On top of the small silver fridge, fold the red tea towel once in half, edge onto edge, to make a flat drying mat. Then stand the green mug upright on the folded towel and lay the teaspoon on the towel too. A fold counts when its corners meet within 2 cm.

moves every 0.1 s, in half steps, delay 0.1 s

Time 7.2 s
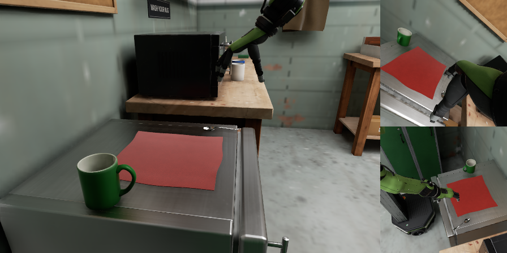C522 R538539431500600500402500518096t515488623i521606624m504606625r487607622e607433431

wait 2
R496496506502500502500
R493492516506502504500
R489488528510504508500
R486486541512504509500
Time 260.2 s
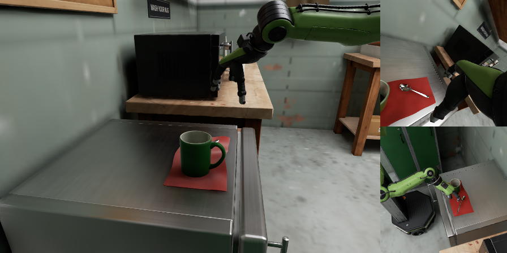C522 R529547423493599509449488585096t515488623i524606624m506606625r490540566e619501398

R552484490
R550488492
R546492490
R534494491
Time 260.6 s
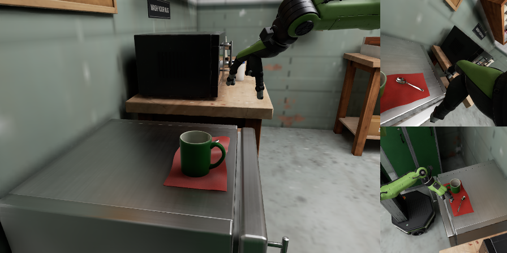C522 R541543421492599511448486585096t515488623i524606624m506606625r490540566e631488408

R518498495
hold
hold
hold
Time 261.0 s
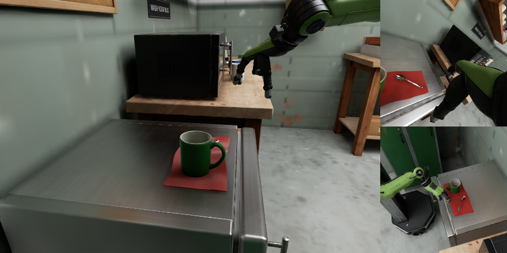C522 R544543421492599511448487585096t515488623i524606624m506606625r490540566e632485409

hold
hold
hold
hold
hold
R500500498500500500500
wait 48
R490508494500498498500t500512502i500494501m500494500
R480518491498496496500t500518502i500488501m500488500
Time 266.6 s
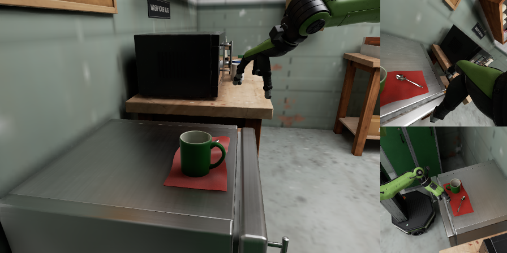C522 R544543421493599511448487585096t515488623i524606624m506606625r490540566e632487408

R475526487496494496500t500516501i500487500m500488500
R473526487496492498500t500512500i500489500m500488500
R473530487496492498500t500512500i500488500m500488500
R475532487496492496500t500515500i500487500m500488500
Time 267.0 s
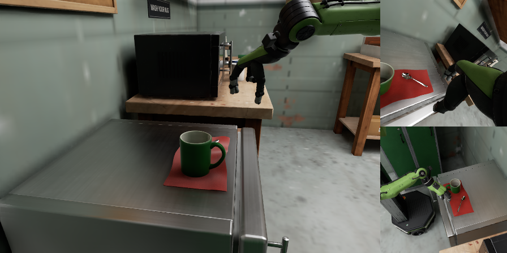C522 R539548418495600508445490583071t515506624i524591625m506593625r490540566e630495402

R473534483496490496500t500514500i500488500m500488500
R471534481496488498500t500510500i500488500m500488500
R471536481496490498500t500509500i500488500m500488500
R473536481496490498500t500509500i500488500m500488500
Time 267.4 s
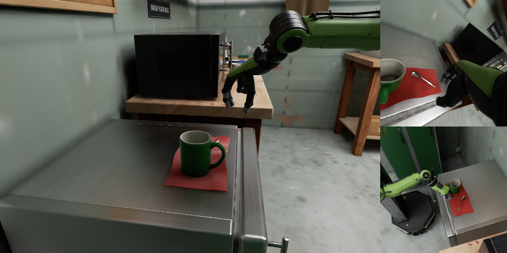C522 R533555415497600505439494579039t515522625i524575625m506577625r490540566e625503394

R475536481496488498500t500509500i500489500m500488500
R475538483498488500500t500502499i500498499m500498499r500500499
R475538485498488500500t501507498i499496499m500497499r500500497
R477540487498488500500t500500499i500499500m500499500r500501500
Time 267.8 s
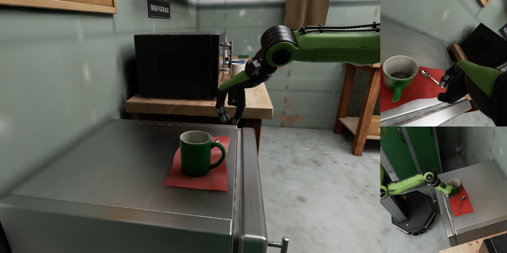C522 R527564411498600502431497573018t515531624i524563625m506565625r490540566e619510385

R481540489498488500500t500504499i500496500m500496500r500501500
R485540489500490500500t500504499m500496499r500501498
R488536491500490500500r500500497
R490534490500490500500t500498502i500500501m500499501r500499502
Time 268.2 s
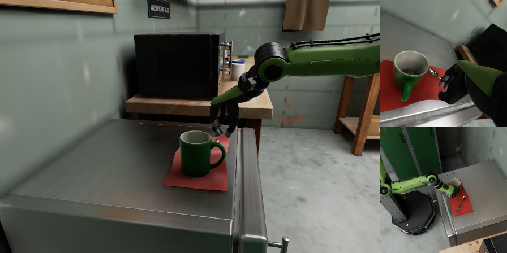C522 R524572408498600501426498568011t515535623i523560625m506561625r490541565e616513381

R492534492500490502500t500497501i500500501m500500501r500499503
R494530494500492502500t500502499i500497499m500498499r499500500
R498518496t500499500i500500499m499500500r500500501
R500506498500498500500i500501500m500501501
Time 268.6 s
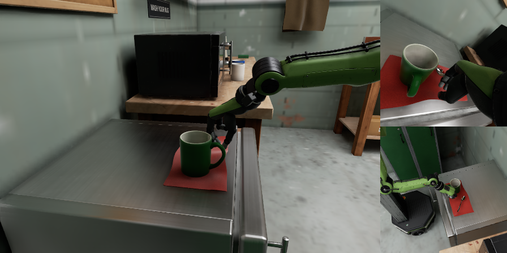C522 R522579407498600501422497562008t515536623i523558625m506559624r490540565e613515378

R500500500m500501501
hold
R500500500
R500504500
R500510500
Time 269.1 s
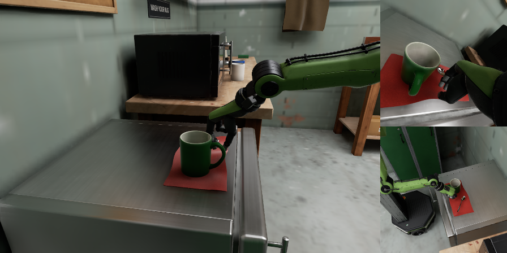C522 R522580407498600501421497562012t515534624i524560625m506560625r490540566e613515378

R500512500500498500500
R502512500
R504510500500498500500
R504510500
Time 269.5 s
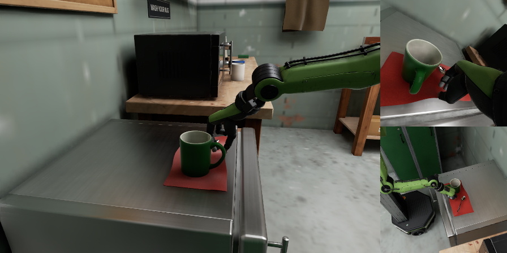C522 R522582407498600501421497561012t515534624i524560625m506560625r490540566e613515377

R504510500
R504510500500498500500
R504510498
R506510498
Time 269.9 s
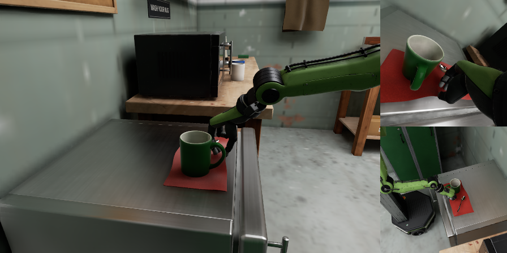C522 R523584407498600501420497560012t515534624i524560625m506560625r490540566e613515377

R506510500500498500500
R504510500
R502508498
R500506500
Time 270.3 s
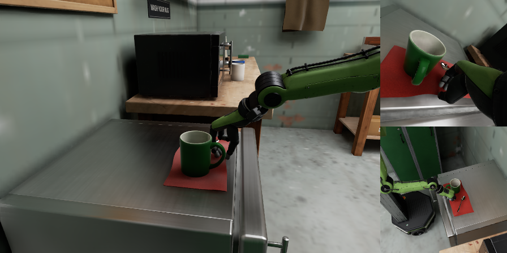C522 R524586406498600501419497559012t515534624i524560625m506560625r490540566e613515376

R500504500
hold
hold
Ri500501500
hold
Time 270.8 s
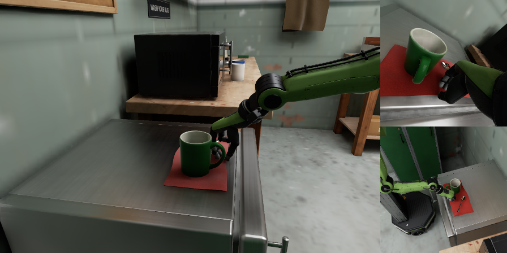C522 R524587406497600501419497559012t515534624i523560625m506560625r490540566e613515376

R502502498
R504500498
R506500498
R506502500
R504502500
hold
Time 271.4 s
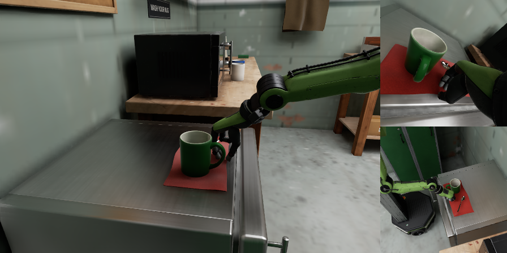C522 R525587406497600501419497559012t515534624i524561625m506560625r490540566e614515376

Ri501499500
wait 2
R502496500i500499500
R500488500
R500480500500502500500i499499500
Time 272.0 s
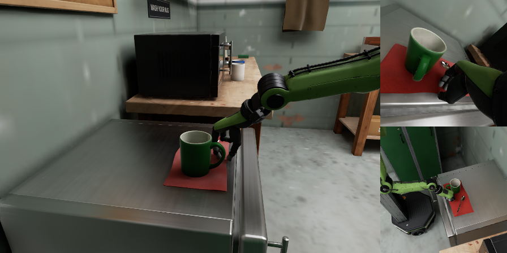C522 R525587406498600501419497559012t515534624i524560625m506560625r490540566e615515376

R500472500500504500500i499500500
R502466504500504500500
R504466506500506500500
R504478504
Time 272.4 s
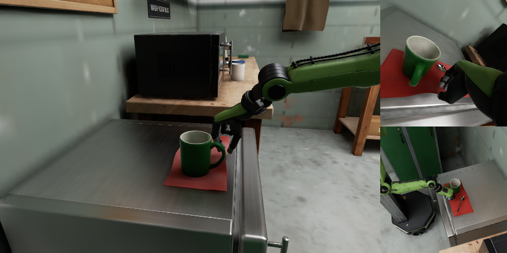C522 R526581407498600502421497561012t515534624i523560625m506560625r490540566e616514378

hold
hold
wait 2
R504488504500504500500t500493500i500507500m500507500
R508474510500508500500t500484500i500516500m500516500
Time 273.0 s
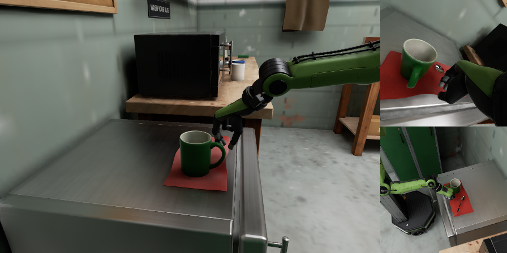C522 R526579407498600502422497562012t515534624i523560625m506560625r490540566e617513379

R513466515500510500500t500477500i500523500m500521500
R515464517500512500500t500474500i500526500m500524500
R515464517502512500500t500473500i500526500m500526500
R517462517502512500500t501480500i500522499m500524500
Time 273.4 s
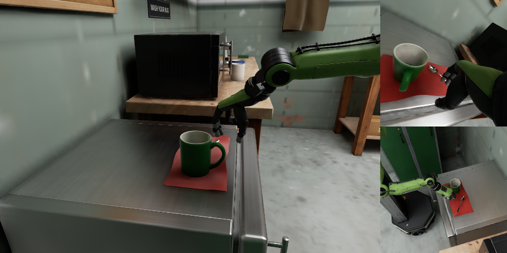C522 R528572410498600502427497568057t515511624i524584626m506582625r490540566e620511383

R519460517502512500500t500485498i500513498
R521458517502512500500
R523456515502512502500
R523454515504512502500t500499500
